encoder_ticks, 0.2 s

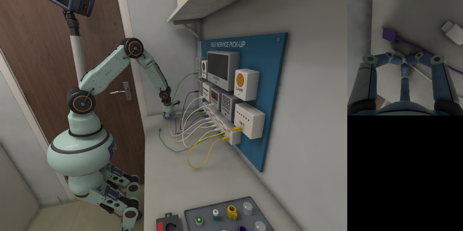R joints -24 41 105 48 18 83, 439 293 4, 9 35 -93, -22 -90 -36, 9, tips 0 -15 131, 10 6 133, -10 5 133. Torso joints 255. Base. Camera 320 -836 539, 12 90 -42, 98 -17 -9
1772,2519,3243,2589,2249,2991,9,0,-15,131,10,6,133,-10,5,133,255,0,0,2048

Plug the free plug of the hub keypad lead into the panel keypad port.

1772,2526,3241,2588,2248,2991,8,0,-14,133,10,6,133,-9,6,133,255,0,0,2048
